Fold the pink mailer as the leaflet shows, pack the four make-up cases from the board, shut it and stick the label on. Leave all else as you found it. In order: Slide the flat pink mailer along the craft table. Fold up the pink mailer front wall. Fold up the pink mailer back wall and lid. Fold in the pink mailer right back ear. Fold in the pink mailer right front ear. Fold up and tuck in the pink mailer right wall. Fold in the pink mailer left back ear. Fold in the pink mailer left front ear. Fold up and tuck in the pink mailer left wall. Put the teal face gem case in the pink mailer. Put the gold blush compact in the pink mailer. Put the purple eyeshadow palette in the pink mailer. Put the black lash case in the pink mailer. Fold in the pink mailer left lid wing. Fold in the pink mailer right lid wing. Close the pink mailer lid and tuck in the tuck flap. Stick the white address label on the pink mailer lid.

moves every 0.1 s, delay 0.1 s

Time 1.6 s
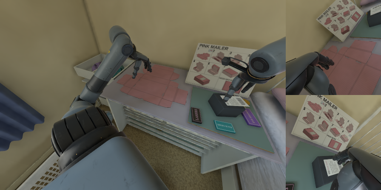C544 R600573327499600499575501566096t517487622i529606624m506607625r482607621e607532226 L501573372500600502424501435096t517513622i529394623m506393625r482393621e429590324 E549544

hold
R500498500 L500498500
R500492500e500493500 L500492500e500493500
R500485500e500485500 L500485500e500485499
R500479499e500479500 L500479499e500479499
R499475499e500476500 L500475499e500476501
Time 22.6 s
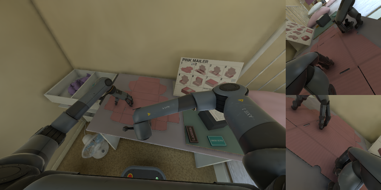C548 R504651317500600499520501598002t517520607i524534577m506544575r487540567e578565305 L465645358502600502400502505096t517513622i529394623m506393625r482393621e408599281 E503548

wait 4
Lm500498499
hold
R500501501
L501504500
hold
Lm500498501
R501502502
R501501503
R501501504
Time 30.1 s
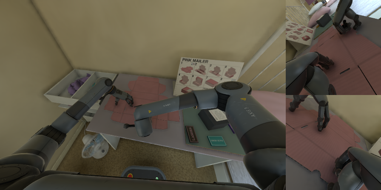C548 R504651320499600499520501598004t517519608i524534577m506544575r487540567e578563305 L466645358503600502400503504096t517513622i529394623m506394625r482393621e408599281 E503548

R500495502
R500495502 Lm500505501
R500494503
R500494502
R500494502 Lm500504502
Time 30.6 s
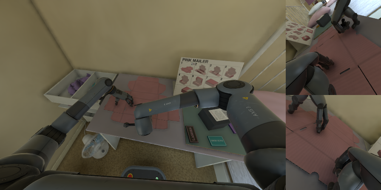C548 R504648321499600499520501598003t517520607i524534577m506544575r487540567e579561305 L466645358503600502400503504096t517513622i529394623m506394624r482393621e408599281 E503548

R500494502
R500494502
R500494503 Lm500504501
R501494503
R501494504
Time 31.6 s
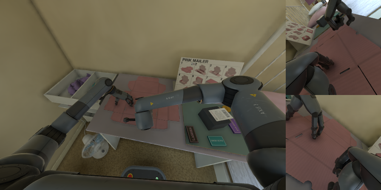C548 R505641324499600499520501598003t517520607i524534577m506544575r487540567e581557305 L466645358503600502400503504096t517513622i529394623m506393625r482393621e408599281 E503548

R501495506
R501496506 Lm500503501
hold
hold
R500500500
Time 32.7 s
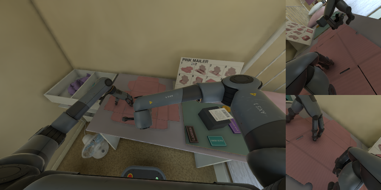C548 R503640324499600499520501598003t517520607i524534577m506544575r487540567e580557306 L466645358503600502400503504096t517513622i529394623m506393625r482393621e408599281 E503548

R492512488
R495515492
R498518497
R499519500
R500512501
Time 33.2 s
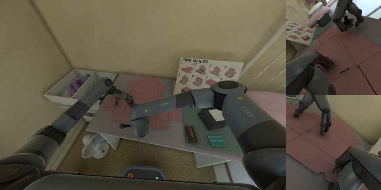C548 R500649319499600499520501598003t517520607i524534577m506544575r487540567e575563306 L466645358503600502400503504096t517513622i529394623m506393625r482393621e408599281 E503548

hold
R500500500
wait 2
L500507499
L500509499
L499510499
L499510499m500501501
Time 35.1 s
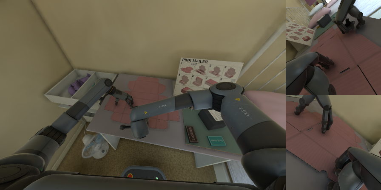C548 R500650319499600499520501598003t517520607i524534577m506544575r487540567e575565306 L466645359504600503400504504096t517513622i529394623m506393624r482393621e408600281 E503548

L499512499498500502500
hold
Lt500498501m500500502
hold
hold
R500502502 L499512499
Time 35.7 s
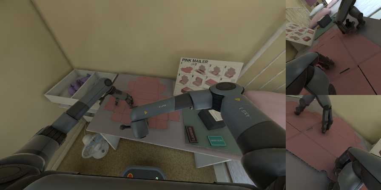C548 R500650319499600499520501598003t517520607i524534577m506544575r487540567e575565307 L466645359505600502400505504096t517513622i529394623m506394625r482393621e408600282 E503548

R501505503499499499500
R501506503
R501504502500500499500 Lm500499501
R500503501
Lt501498501
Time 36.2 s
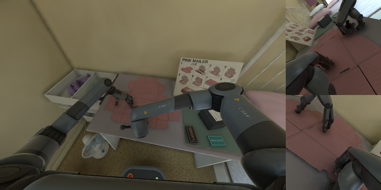C548 R500651319500600499520501598002t517520607i524534577m506544575r487540567e574565307 L466645359505600502400505504096t517513622i529394623m506393625r482393621e408600282 E503548

R501502503 Lm500499500
R501502504
R501502505
R501502505
R501502505
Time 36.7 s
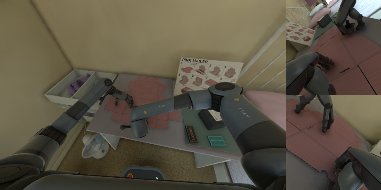C548 R500651320500600499520501598002t517520607i524534577m506544575r487540567e574565307 L465645359505600502400505504096t517513622i529394623m506393624r482393621e408600282 E503548

R501502505
R502502505 L500512499499500502500
R502502505
R501502504
R501502504
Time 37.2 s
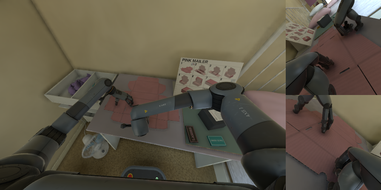C548 R501651321500600499520501598003t517520607i524534577m506544575r487540567e575564307 L466645359505600503400505504096t517513622i529394623m506393624r482393621e408600281 E503548

R501502505
hold
R501502505 Lt501497501
hold
R501502505
Lm500499501
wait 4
R501501505
R501501504
R501501504 Lm500499501
R501500504
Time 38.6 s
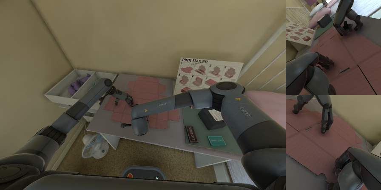C548 R501651322500600499520501598004t517518608i524534577m506544575r487540567e575564307 L466645359505600503400505504096t517513622i529394623m506393625r482393621e408600281 E503548

Lt501497501
R501500504
R501499504
hold
R500498504 Lt501496501
R500498504
R501498505
R501498505
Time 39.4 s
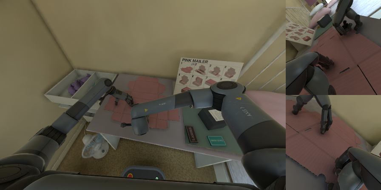C548 R501650322501600499520501598004t517518608i524534577m506544575r487540567e575564307 L466645359505600503400505504096t517513622i529394623m506393625r482393621e408600281 E503548

R500497504 Lt501495502
R500497504
R501497504
R501497503
R500497503 Lm500500501
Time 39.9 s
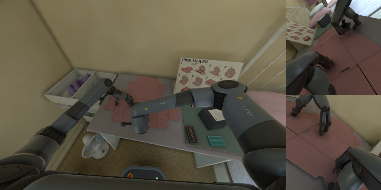C548 R501649323501600499520501598003t517520608i524534577m506544575r487540567e576562307 L466645359505600503400504504096t517512622i529394623m506392625r482393621e408600281 E503548

R500497504
hold
hold
hold
R498494494504495500500 Lt500496501m500501501
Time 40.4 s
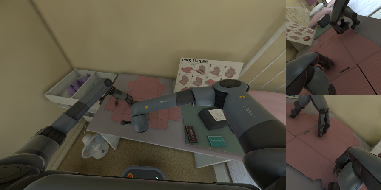C548 R501647324500600499520501598003t517520607i524534577m506544575r487540567e576562307 L466645359505600503400504504096t517512622i529394623m506392625r482393621e408600281 E503548

R495488486509490499500
R494486483512489499500 Lt500497501
R494488483511490499500 L499511498t500496501
R496492490506493500500
hold
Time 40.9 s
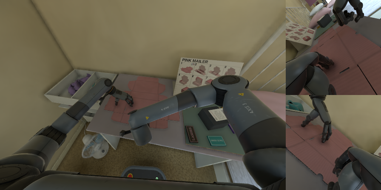C548 R499641317501599514505486599003t517520607i524534577m506544575r487540567e573558308 L465645359505600503400504504096t517512622i529394623m506392625r482393621e408600281 E503548

R500501501500500500500 L500512499
Lm500502501
R500501502
Lt501495501
Lm500502501
R500501503
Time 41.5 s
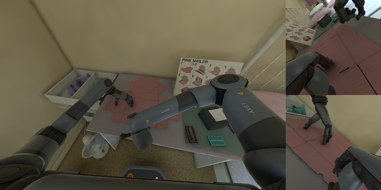C548 R498641316500599516503484599003t517520607i524534577m506544575r487540567e573557308 L465645359505600503400505504096t517513622i529394623m506392624r482393621e408600281 E503548

Lt501494502
R501501503 Lm500503501
Lt500493502
Lt500494501m500503502
Lt500495501
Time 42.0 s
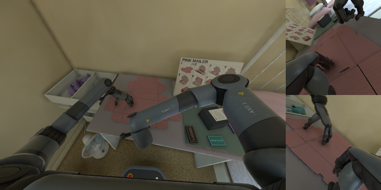C548 R499641317500599516503484599003t517520607i524534577m506544575r487540567e573557308 L465646359504600503400504504096t517512622i529394623m506392624r482393621e408600281 E503548

Lt500495500m500504502
Lt500496500
Lt500496501
Lt500496501m500505502
R500501501 L499510496m500506502
L496509494
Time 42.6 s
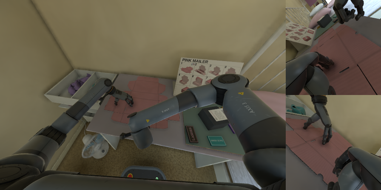C548 R499641317500599516503484599003t517520607i524534577m506544575r487540567e573557308 L465646359505600503400505504096t517513621i529394623m506392624r482393621e408600281 E503548

L494508491
L493508489498501502500
L493508489t503498501m500507502
L492508490t504499500m500507501
R499501501 L491508490m500507501
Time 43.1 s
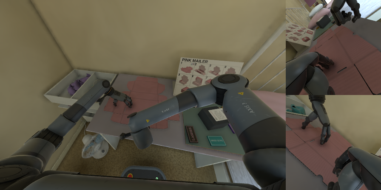C548 R498641317500599516503484599003t517520607i524534577m506544575r487540567e573557308 L463645355505600503400504505096t515509622i529394623m506392625r482393621e405600278 E503548

L491508490t505500500m500507501
L491507491498501502500
L491507491t505501500
L492507491t504502500m500504501
L492508490
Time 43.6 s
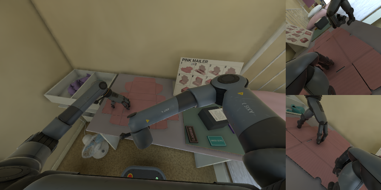C548 R498641317500599516503484599003t517520607i524534577m506544575r487540567e573557308 L460645351504600502400504506095t517506622i529394623m506395625r482393621e402600274 E503548

L492508491
L492507491m500502501
R500500501 L493507493
L495507495499501501500
Lt502503500m500502501
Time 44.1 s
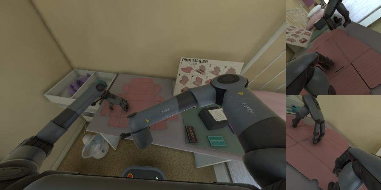C548 R498641317500599516503484599003t517520607i524534577m506544575r487540567e573557308 L457645348504600502400504506095t519505623i529394623m506395625r482393621e400600271 E503548

Lt501503500m500501501
hold
Lm500500501
Lt500503499
hold
Lm500499500
hold
Lm500499500
Lt500503499
Lm500499500
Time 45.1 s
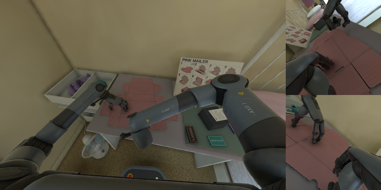C548 R498641317500599516503484599003t517520607i524534577m506544575r487540567e573557308 L457645348504600502400504506094t519505623i529394623m506394625r482393621e399600271 E503548

Lm500498500
Lt499503500
hold
hold
hold
Lm500498500
hold
hold
Lm500498500
hold
hold
Lm500498500
hold
hold
hold
hold
hold
Lm500498500
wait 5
Lm500497501
hold
hold
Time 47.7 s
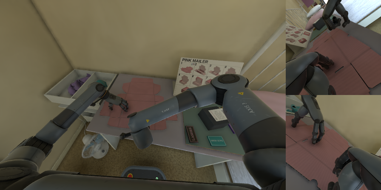C548 R498641317500599516503484599003t517520607i524534577m506544575r487540567e573557308 L457645348504600502400504506094t518504623i529394623m506393625r482393621e399600271 E503548

L499507499499500501500
Lm500498499
hold
Lt500504499
hold
hold
